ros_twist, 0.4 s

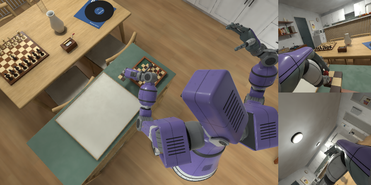R 414 -199 546, 0 99 16, 97 -4 24, 96, tips 15 -12 123, 21 106 124, 4 106 125, -13 107 122. L 535 304 122, 45 20 -87, -24 -91 -34, 8, tips 15 -35 124, 24 -60 126, 6 -57 125, -10 -38 60. Base. Camera 5 338 1134, 34 -8 -94, -18 -98 2

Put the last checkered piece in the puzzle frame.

right_twist: {linear: {x: 0.000, y: 0.000, z: 0.000}, angular: {x: 0.00, y: 0.00, z: 0.00}}
right_gripper: {position: 0.096}
right_thumb: {thumb_x: 0.000, thumb_y: 0.000, thumb_z: 0.000}
right_index: {index_x: 0.000, index_y: 0.000, index_z: 0.000}
right_middle: {middle_x: 0.000, middle_y: 0.000, middle_z: 0.000}
right_ring: {ring_x: 0.000, ring_y: 0.000, ring_z: 0.000}
left_twist: {linear: {x: 0.134, y: -0.195, z: 0.002}, angular: {x: -0.02, y: 0.00, z: -0.04}}
left_gripper: {position: 0.000}
left_thumb: {thumb_x: 0.000, thumb_y: 0.000, thumb_z: 0.000}
left_index: {index_x: 0.000, index_y: 0.000, index_z: 0.000}
left_middle: {middle_x: 0.000, middle_y: 0.000, middle_z: 0.000}
left_ring: {ring_x: 0.000, ring_y: 0.000, ring_z: 0.000}
cmd_vel: {linear: {x: 0.000, y: 0.000}, angular: {z: 0.000}}
